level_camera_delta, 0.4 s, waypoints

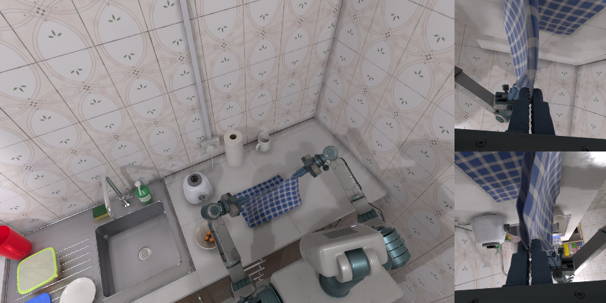R 262 1160 756, -80 55 -25, 27 -5 -96, 3. L 4 1156 628, 78 41 47, -54 6 84, 3. Camera 2236, -6 77 63, 100 8 0

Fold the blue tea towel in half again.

R480540530500500500497 L480540530501500500497
